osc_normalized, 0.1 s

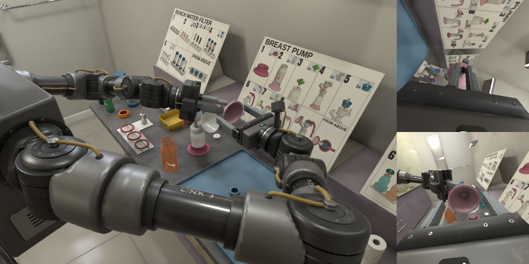R 540 -240 269, 23 97 1, 97 -23 0, 88. L 554 -188 270, 55 -82 -18, 23 -6 97, 15. Base. Camera -8 -644 710, 57 57 -59, 68 -73 -6

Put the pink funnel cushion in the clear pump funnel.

[0.004, 0.006, -0.001, 0.001, -0.001, 0.014, -0.54, 0.000, 0.000, 0.000, 0.000, 0.000, 0.000, 0.87, 0.000, 0.000, 0.000]
